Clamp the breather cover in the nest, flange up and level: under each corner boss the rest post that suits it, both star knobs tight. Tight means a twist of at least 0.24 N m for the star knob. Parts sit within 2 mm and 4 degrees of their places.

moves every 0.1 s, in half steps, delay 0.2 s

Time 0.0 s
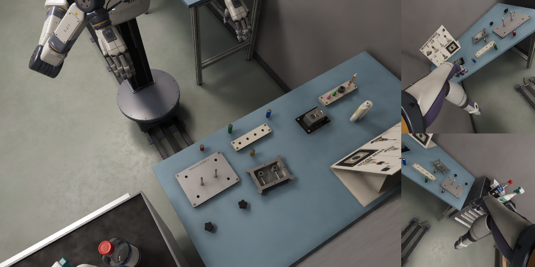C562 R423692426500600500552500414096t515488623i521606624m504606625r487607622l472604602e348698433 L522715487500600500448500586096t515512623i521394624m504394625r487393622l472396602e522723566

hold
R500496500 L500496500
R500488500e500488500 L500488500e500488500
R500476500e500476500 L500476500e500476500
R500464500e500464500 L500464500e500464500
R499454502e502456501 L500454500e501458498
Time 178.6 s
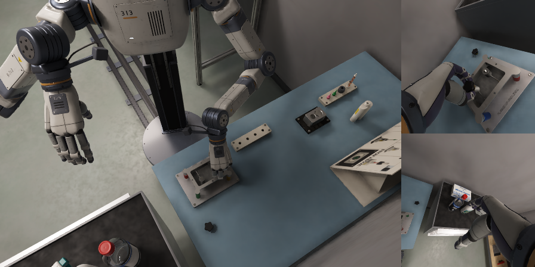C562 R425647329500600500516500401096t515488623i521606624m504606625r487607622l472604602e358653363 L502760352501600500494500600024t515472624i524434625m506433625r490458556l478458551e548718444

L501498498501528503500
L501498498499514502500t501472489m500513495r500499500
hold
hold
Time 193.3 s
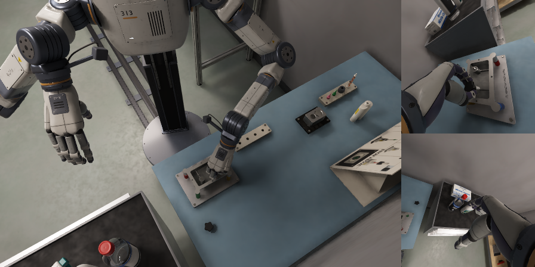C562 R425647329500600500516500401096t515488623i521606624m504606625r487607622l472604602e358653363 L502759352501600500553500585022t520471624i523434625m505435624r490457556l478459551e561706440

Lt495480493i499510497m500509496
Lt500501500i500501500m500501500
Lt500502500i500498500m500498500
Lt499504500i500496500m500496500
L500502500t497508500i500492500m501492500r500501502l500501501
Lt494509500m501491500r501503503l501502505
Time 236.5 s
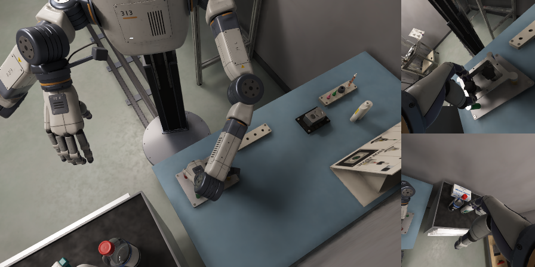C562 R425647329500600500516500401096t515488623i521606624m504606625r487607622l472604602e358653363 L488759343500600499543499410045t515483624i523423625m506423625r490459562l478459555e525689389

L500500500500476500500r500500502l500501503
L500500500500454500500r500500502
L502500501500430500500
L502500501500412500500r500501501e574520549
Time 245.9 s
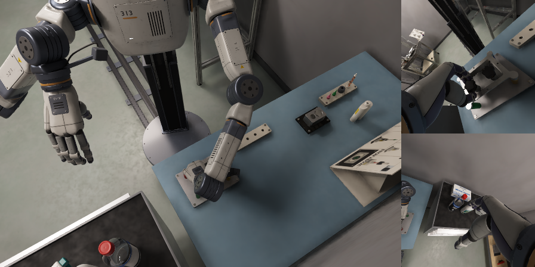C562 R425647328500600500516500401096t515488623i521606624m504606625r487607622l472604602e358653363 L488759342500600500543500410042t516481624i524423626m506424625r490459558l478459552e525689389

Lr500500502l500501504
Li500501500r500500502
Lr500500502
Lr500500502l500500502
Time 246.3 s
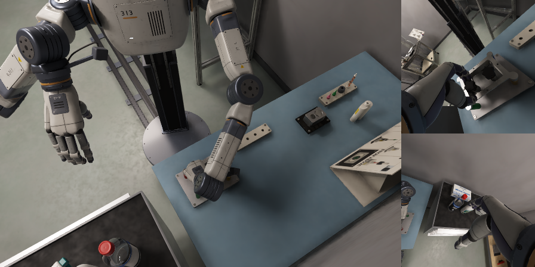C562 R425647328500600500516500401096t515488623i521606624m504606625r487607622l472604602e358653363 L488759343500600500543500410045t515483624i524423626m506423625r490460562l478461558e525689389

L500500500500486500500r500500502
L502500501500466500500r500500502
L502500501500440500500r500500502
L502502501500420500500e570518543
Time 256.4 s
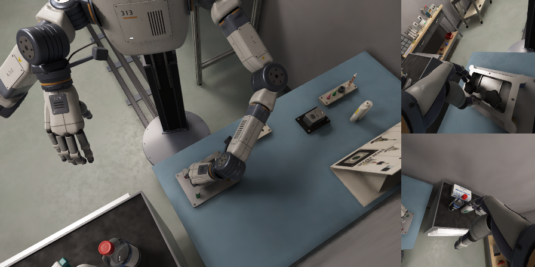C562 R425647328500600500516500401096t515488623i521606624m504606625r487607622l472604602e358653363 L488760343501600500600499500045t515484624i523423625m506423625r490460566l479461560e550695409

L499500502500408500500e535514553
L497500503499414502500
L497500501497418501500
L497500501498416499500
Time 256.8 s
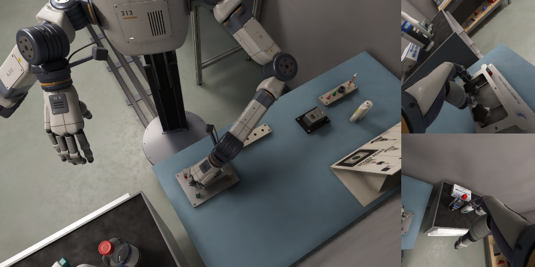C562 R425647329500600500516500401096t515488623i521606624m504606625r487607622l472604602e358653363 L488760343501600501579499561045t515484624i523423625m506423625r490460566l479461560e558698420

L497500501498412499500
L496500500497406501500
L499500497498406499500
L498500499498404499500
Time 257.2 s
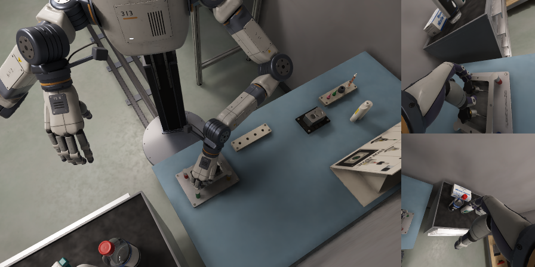C562 R425647328500600500516500401096t515488623i521606624m504606625r487607622l472604602e359653363 L488760344500600500528500596045t515484624i523423625m506423625r490460566l479461560e553707426

L498500499501402498500
L498502499501402498500
L498502499501406498500
L497502501501406498500
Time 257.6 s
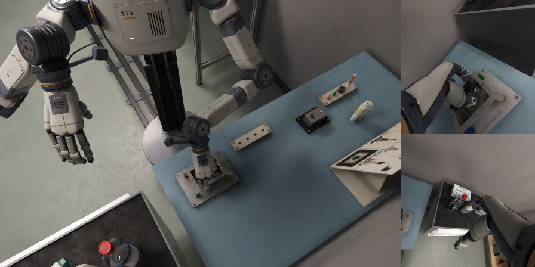C562 R425647328500600500516500401096t515488623i521606624m504606625r487607622l472604602e359653363 L488759343499600499459500591045t515484624i523423625m506423625r490460566l479461560e536719426

L497500501501416498500t500497500i500501500m500501500e409514469
L497502503503432497500t501490499i500505499m500505499r500500498l500499498
L497500501503456497500t500496500i500502500m500502500r500500499l500499500
L497502501501480498500t501489499i500506500m500506499r500499498l500499498
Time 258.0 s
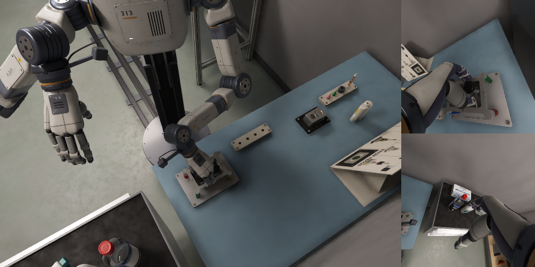C562 R425647328500600500516500401096t515488623i521606624m504606625r487607622l472604602e358653363 L488759343500600499415500553041t515481624i523425625m506425625r490460566l479461559e518723421

L500500500t500504501i500498501m500498501r500500501l500500501
hold
Lt499502501i500501500m500500501
Lt500492499i500506499m500505499r500500499l500500499
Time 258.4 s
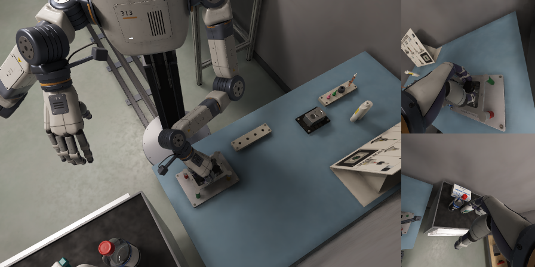C562 R425647328500600500516500401096t515488623i521606624m504606625r487607622l472604602e358653363 L487759343501600500411501545037t515478624i523426626m506426625r490460565l479460559e515724420

Lt500498500i500503500m500503500r500500501l500501500
Lt501492499i500504500m500505499r500500499
Lt501484496i499508498m500508497r500499498l500500498
Lt503470489i498515495m499515494r500500497l501500497
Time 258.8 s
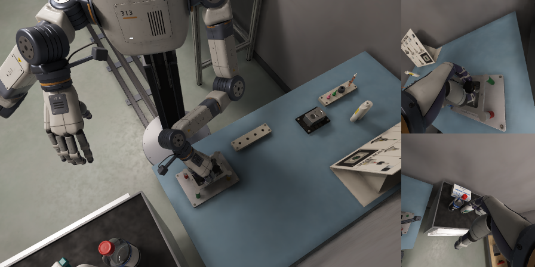C562 R425647328500600500516500401096t515488623i521606624m504606625r487607622l472604602e358653363 L487759343501600500411501545030t515474624i524430625m506429625r490460566l479461559e515724420

Lt504463483i498520493m499519492r500500497
Li498518494r500500497l501499498
Lt504464483i498520494m500521492r500500497l501499498
Lr500500497l500500498
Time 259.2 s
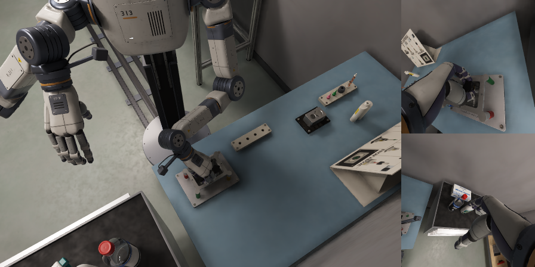C562 R425647328500600500516500401096t515488623i521606624m504606625r487607622l472604602e358653363 L487760343501600500411501545023t516470623i524433625m506431624r490460562l479461556e515724420

Lr500500497l500500498
Lt503463482l500500498
hold
Lr500499498l500499498
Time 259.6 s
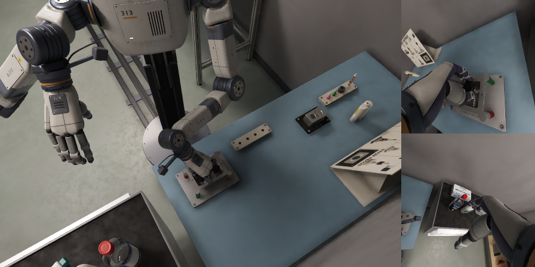C562 R425647328500600500516500401096t515488623i521606624m504606625r487607622l472604602e358653363 L487760343501600500411501545023t516470624i525434625m507431625r490460559l479460553e515724420

hold
L500500500500508500500
L500500500500522500500t504463482r499499499l500499499
L500500500500540500500
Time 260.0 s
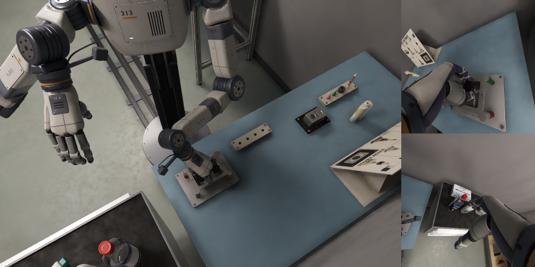C562 R425647328500600500516500401096t515488623i521606624m504606625r487607622l472604602e358653363 L487760343501600500412501547023t516470624i525434625m507431625r490459557l479459551e516724420

L502500501502558501500e564492518
L502500501502568501500r500498499
L502500501500572500500
L500500500500572500500e577474520
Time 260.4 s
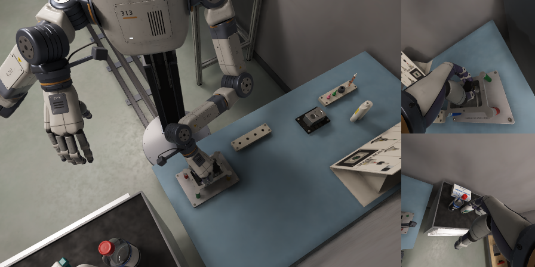C562 R425647329500600500516500401096t515488623i521606624m504606625r487607622l472604602e358653363 L487760343501600500435500576023t516470624i525434625m507431625r490458556l478459551e527722424

L500500500499572502500
L501500498499572502500
L501500498500572500500
L501500498500572500500
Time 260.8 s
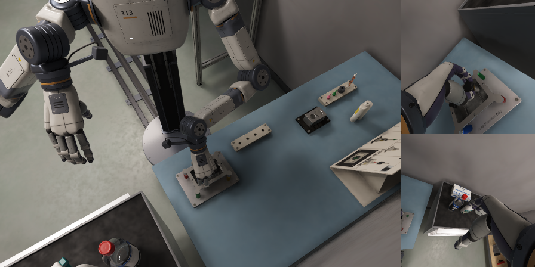C562 R425647329500600500516500401096t515488623i521606624m504606625r487607622l472604602e358653363 L488760344501600500482501598023t516470624i524434625m507432625r490457556l478459551e542716427

L501500498502572501500
L502500496501572503500
L499500497501572503500e543444478
L499500497500570500500
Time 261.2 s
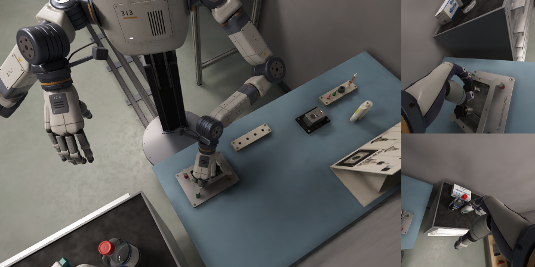C562 R425647329500600500516500401096t515488623i521606624m504606625r487607622l472604602e358653363 L488760344501600500534500594023t516471624i524435625m507432625r490457556l478459551e553707427

L500500496500572500500
L500500496502572501500t505462481
L500500496502572501500
L500500496502572501500
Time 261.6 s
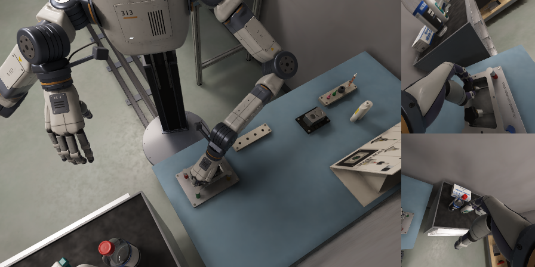C562 R426647329500600500516500401096t515488623i521606624m504606625r487607622l472604602e358653363 L488760344501600500576499565023t517471624i525435625m507432625r490457556l478459551e558697420

L498500495501574503500
L497500497501564503500
L497500497500552500500
L497500497500534500500
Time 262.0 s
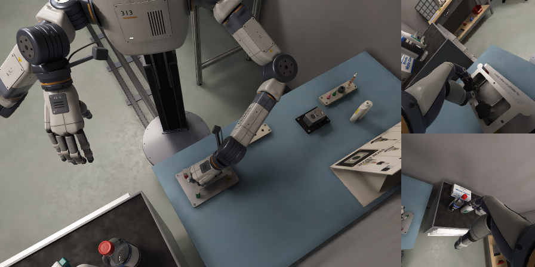C562 R425647329500600500516500401096t515488623i521606624m504606625r487607622l472604602e358653363 L489760343500600499598500520022t519471624i525434625m507433625r490457556l478459551e554695413

Lt499462481m498517492
hold
L496500498
hold
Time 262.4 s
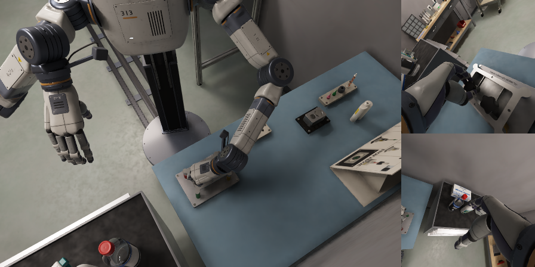C562 R425647329500600500516500401096t515488623i521606624m504606625r487607622l472604602e358653363 L489760343500600499600500506022t520471624i524434625m505434624r490457556l478459551e552695410

hold
L497500497500508500500t497462481
L497500497500518500500
L497500497501528498500
L495500496501534498500
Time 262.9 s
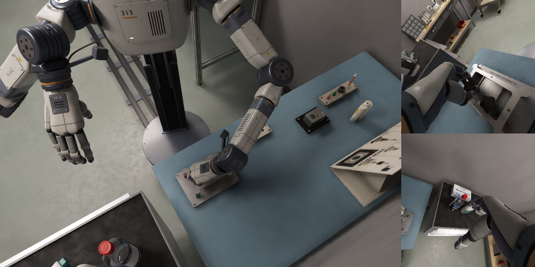C562 R426647329500600500516500401096t515488623i521606624m504606625r487607622l472604602e358653363 L489760343500600499600500502022t520470624i524434625m505434624r490457556l478459551e551695409

L495500496502538501500
L495498496502538501500t496462481
L495498496500532500500
L495498498501524498500
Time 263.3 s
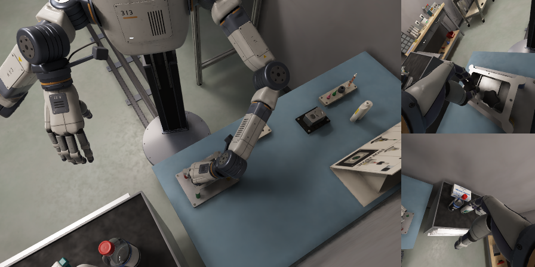C562 R426647329500600500516500401096t515488623i521606624m504606625r487607622l472604602e358653363 L489760343500600500598500478022t519470624i524434625m505433624r490457556l478459551e546694404

hold
L495498496500506500500
Lt495462481m501517493
hold
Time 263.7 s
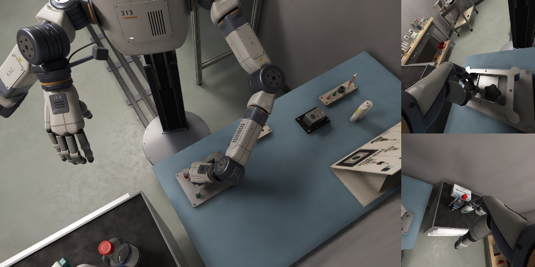C562 R426647329500600500516500401096t515488623i521606624m504606625r487607622l472604602e358653363 L489760343500600500594500465022t519470624i524434625m505433624r490457556l478459551e544694402

hold
L495500498500508500500
L495500498500516500500
L495500496501526498500t494462481
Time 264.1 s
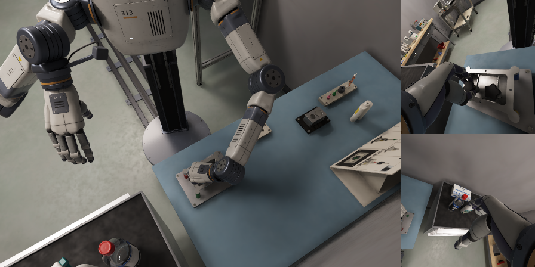C562 R426647329500600500516500401096t515488623i521606624m504606625r487607622l472604602e358653363 L489760343500600499593500464022t519471624i524434625m506433625r490457556l478459551e543694402

L495500496501532498500
L495500498501536498500
L493500497500536500500
L494500495500530500500
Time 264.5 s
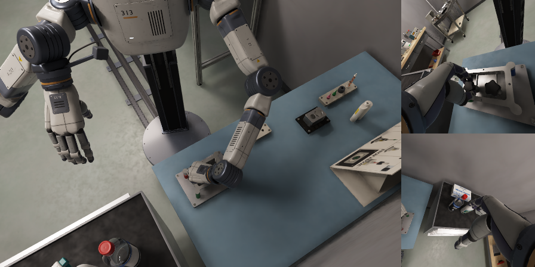C562 R426647329500600500516500401096t515488623i521606624m504606625r487607622l472604602e358653363 L489760343500600499585500448022t518470624i524434625m506433625r490457556l478459551e538692398

L493500497501522498500
L493500497501512498500
hold
hold
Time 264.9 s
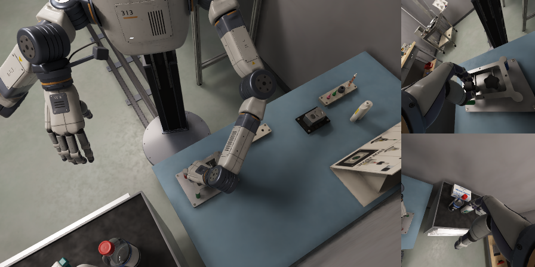C562 R426647329500600500516500401096t515488623i521606624m504606625r487607622l472604602e358653363 L489760343500600499574500433022t518471624i524434625m506433625r490457556l478459551e535691395

hold
L493500497500510500500t493462481
L493500497500518500500
L493500497501528498500
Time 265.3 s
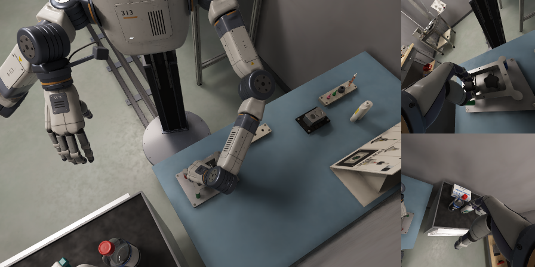C562 R426647329500600500516500401096t515488623i521606624m504606625r487607622l472604602e358653363 L489760343500600500573500432022t518470624i524434625m506433625r490457556l478459551e534691395

L493500497501534498500e469484477
L493500497500536500500
L493500497500536500500
L492500498501530498500
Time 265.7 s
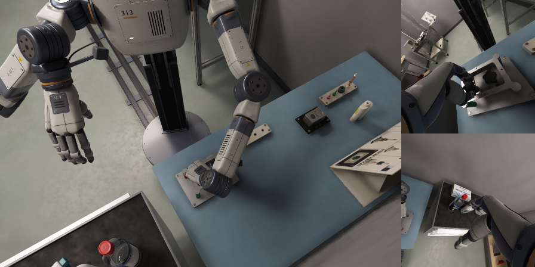C562 R426647329500600500516500401096t515488623i521606624m504606625r487607622l472604602e358653363 L489760343500600500557500418022t518470624i524434625m506432625r490457556l478459551e529689391

L492500498501524498500
hold
L492500498500508500500
Lt492463481
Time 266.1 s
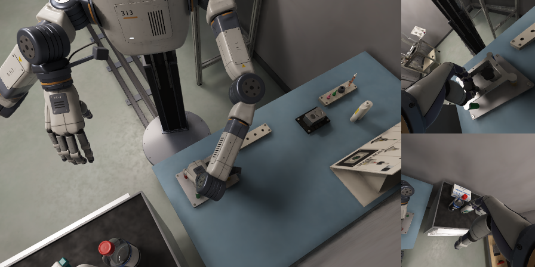C562 R426647329500600500516500401096t515488623i521606624m504606625r487607622l472604602e358653363 L489760343500600500544500410023t518470624i524434625m506433625r490457556l478459551e526688389

hold
hold
L492500498500508500500
L492500498500516500500
L494500499501524498500
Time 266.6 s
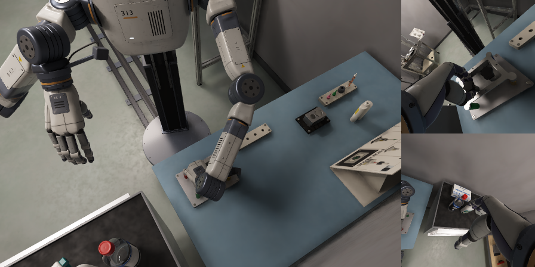C562 R426647329500600500516500401096t515488623i521606624m504606625r487607622l472604602e358653363 L489760343500600500542500409023t517471624i524434625m506433625r490457556l478459551e525688389

L494500499501528498500
L494500499500530500500
L494500499500530500500
L494500499501526498500
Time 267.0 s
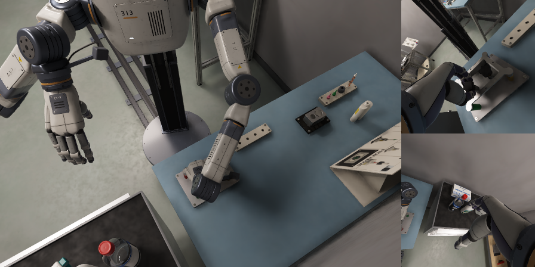C562 R425647329500600500516500401096t515488623i521606624m504606625r487607622l472604602e358653363 L489760343500600500527500404023t517470624i524433625m506433625r490457556l478459551e522687387

L494500499501520498500
L494500499500514500500
hold
hold
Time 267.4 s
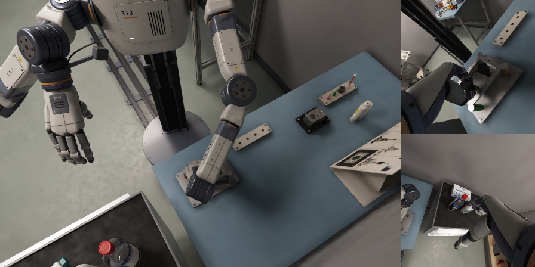C562 R426647329500600500516500401096t515488623i521606624m504606625r487607622l472604602e358653363 L489760342500600500514500401022t517470623i524433625m505433625r490457556l478459551e519687386

Lt497471488i497514495m501514494
Lt497490497i499505499m501505499
Lt500501500i500499500m500499500
L496500500t498503500i500498500m499497500
Lt498504500i500496500m499495500
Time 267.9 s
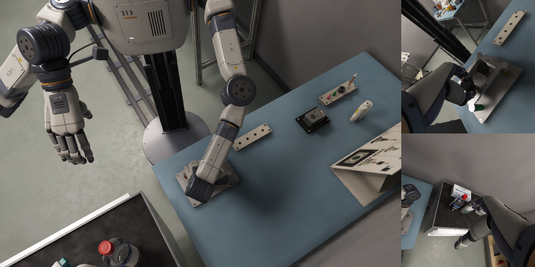C562 R425647329500600500516500401096t515488623i521606624m504606625r487607622l472604602e358653363 L489760342499600500513500401024t519471624i524432625m506432625r490457556l478459551e519687386

Lt497508500i500494500m500492500r500502504l500500503
Lt497508500i499495500m501497500l500501503
Lt498505500i499499500r500502507l501502506
Lt499505500i499497500m501498500l500501503
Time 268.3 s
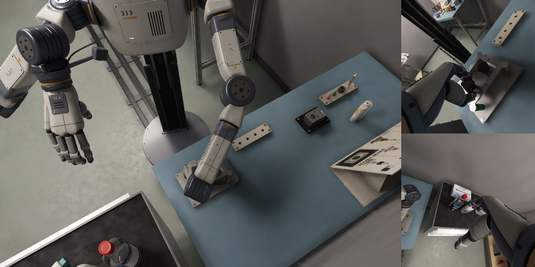C562 R425647328500600500516500401096t515488623i521606624m504606625r487607622l472604602e358653363 L488760342500600500512500401036t517477624i525427625m505426625r490458558l478459552e519687386

hold
Lr500500502l500500502
Lr500500502
Lm500499500r500500502
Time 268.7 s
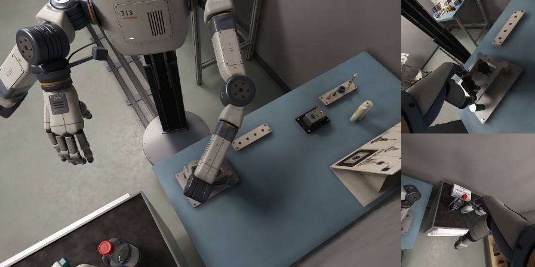C562 R425647328500600500516500401096t515488623i521606624m504606625r487607622l472604602e358653363 L488760343500600500512500401045t515483624i523423625m506423625r490459563l478460556e519687386

Ll500500502
Lr500501501
hold
Ll501501501
L500496500
L500486500
L500470500
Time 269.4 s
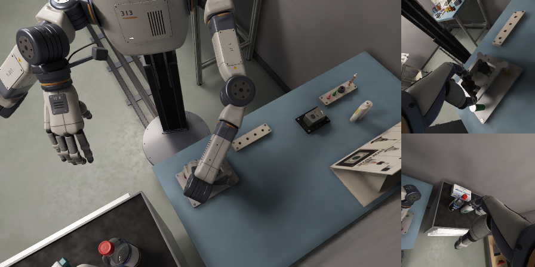C562 R425647328500600500516500401096t515488623i521606624m504606625r487607622l472604602e358653363 L488759343500600500512500401046t515484624i523423625m506423625r490460566l479461560e519687386

L500454500
L501444503500498500500e529474498
L507442508500490500500
L515450511501482498500t500503500i500497500m500497500e548476506
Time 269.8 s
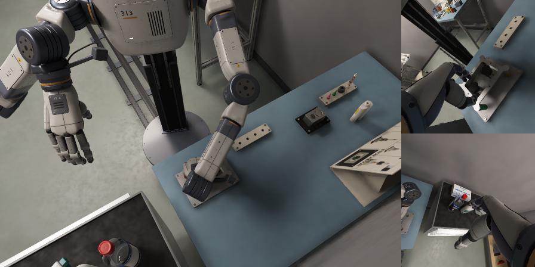C562 R425647328500600500516500401096t515488623i521606624m504606625r487607622l472604602e358653363 L488751343500600500513500401046t515484624i523423625m506423625r490460566l479461560e523683386

L522464514500476500500
L526476516500472500500t500505500i500495500m500495500
L527486519502468501500m500497500
L524486520502468501500t500504500i500496500m500496500
